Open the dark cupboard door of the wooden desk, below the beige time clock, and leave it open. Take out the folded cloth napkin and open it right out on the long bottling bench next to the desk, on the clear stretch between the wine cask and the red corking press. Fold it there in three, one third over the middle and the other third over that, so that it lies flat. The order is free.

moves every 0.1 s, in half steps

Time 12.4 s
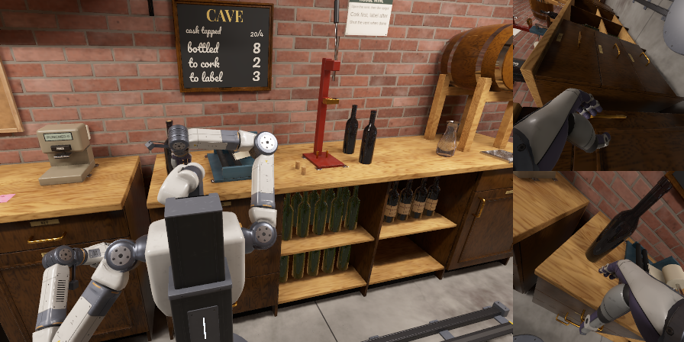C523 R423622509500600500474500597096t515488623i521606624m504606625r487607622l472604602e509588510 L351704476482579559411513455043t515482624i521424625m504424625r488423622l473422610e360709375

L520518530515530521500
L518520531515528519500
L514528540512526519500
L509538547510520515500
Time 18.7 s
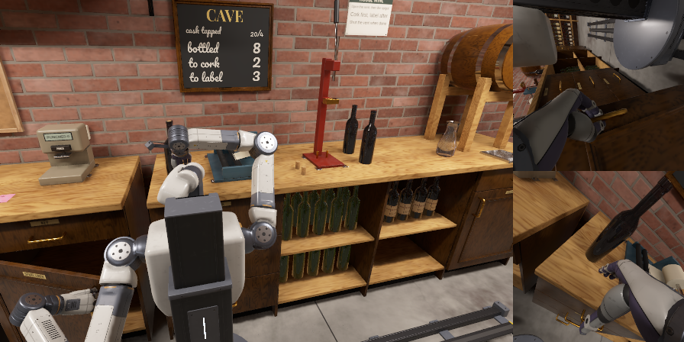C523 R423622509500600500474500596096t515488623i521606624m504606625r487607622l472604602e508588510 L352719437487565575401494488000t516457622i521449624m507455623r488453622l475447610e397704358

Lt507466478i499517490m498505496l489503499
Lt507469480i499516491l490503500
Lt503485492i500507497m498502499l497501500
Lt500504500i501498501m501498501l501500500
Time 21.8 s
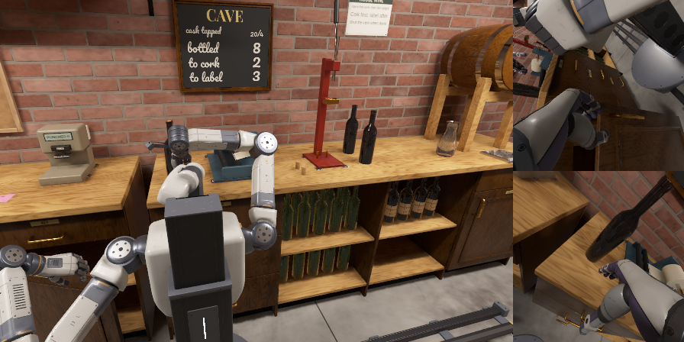C523 R423622509500600500474500597096t515488623i521606624m504606625r487607622l472604602e509588510 L347683432490592538409507459031t515476625i521430625m504430625r488430622l473427609e369688354

L487456570472474485500e383480552
L492478594477472487500e391488563
L499492611482470487500e397494576
L502498621482468487500e401486583
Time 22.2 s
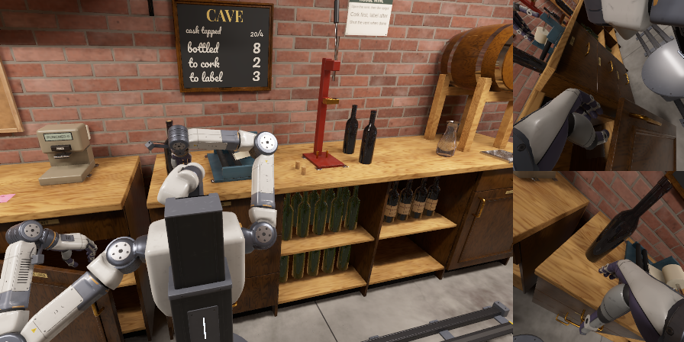C523 R423622509500600500474500597096t515488623i521606624m504606625r487607622l472604602e508588510 L346679448493597522419507442031t515476625i521430625m504430625r488430622l472427609e346685367

L501504614482468487500e414478578
L496528597483468489500e443478554
L493556569484470490500e474494532
L489580540485474492500e500516509
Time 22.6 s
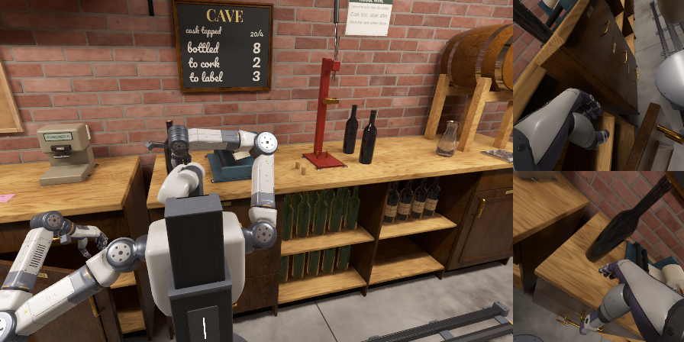C523 R423622509500600500474500597096t515488623i521606624m504606625r487607622l472604602e508588510 L346686468498600506436503424031t515476625i521430625m504430625r488430622l472427609e333680380

L488586511488480495500
L487568480492484497500
L487542457496486500500
L488518446498490501500
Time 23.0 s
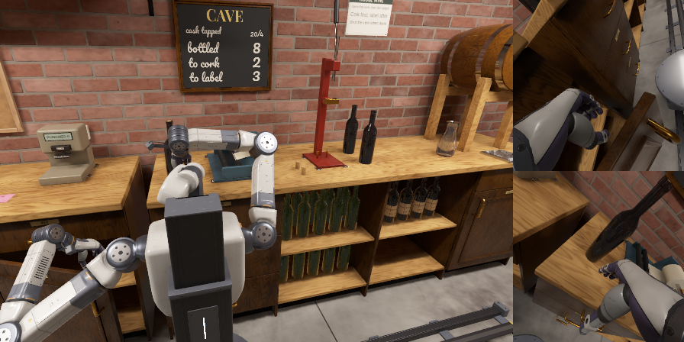C523 R423622509500600500474500596096t515488623i521606624m504606625r487607622l472604602e509588510 L343698463500600500445500417031t515476625i521430625m504430625r488430622l472427609e339686375

L488506441500492500500
L486502433500490500500
L482500426500486500500e563522461
L475498416500482500500e567518461
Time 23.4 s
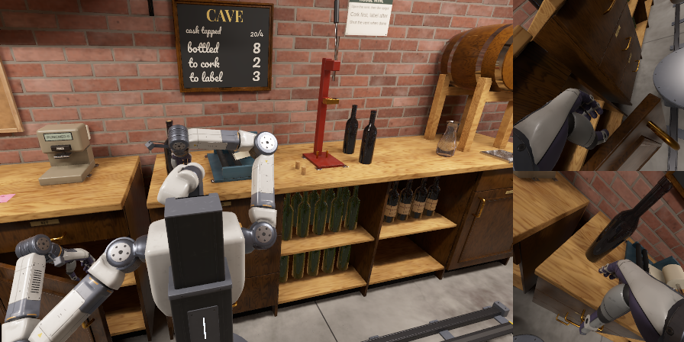C523 R423622509500600500474500596096t515488623i521606624m504606625r487607622l472604602e509588510 L339698449500600501452500412031t515475625i521430625m504430625r488430622l472427609e351692367

L466498407500478500500e571516463
L462498400497474499500
L461496399497474499500
L462496400498474501500
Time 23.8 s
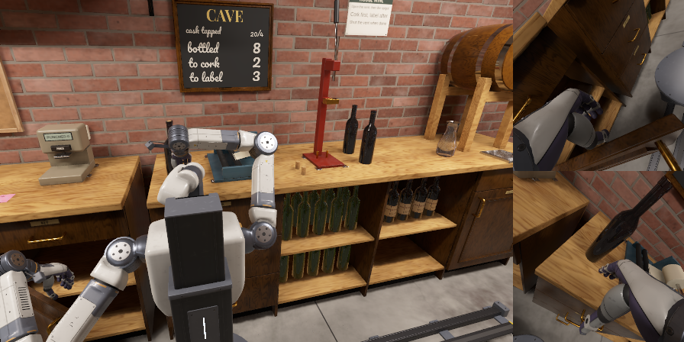C523 R423622509500600500474500596096t515488623i521606624m504606625r487607622l472604602e509588510 L331698429500600500468500405031t515475625i521430625m504430625r488430622l472427609e365695360

L458498402501474502500
L456498406499472503500
L450498407497470504500
L445500411498470505500
